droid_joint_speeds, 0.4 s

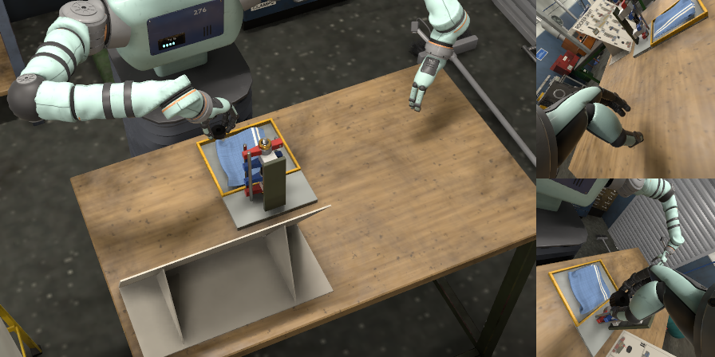R joints 104 60 -74 105 150 -74 -24, 423 -42 215, 3 1 -100, -30 95 0, 25, tips 13 19 104, 19 56 105, 3 56 105. L joints 67 110 -77 98 158 -57 -51, 434 460 103, 0 0 -100, -64 77 0, 40, tips 13 -13 104, 18 -65 105, 3 -66 105. Torso joints 222. Base. Camera 1533 -394 1549, -56 24 -79, 40 92 -1

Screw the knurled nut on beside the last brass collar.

[0.07, -0.77, 0.18, -0.96, 0.12, -0.50, 0.10, 0.88, 0.000, 0.000, 0.000, 0.000, 0.000, 0.000, 0.000, 0.000, 0.000, 0.01, 0.02, 0.01, 0.02, -0.01, -0.01, 0.02, 0.50, 0.000, 0.000, 0.000, 0.000, 0.000, 0.000, 0.000, 0.000, 0.000, -0.005, 0.000, 0.000, 0.000]
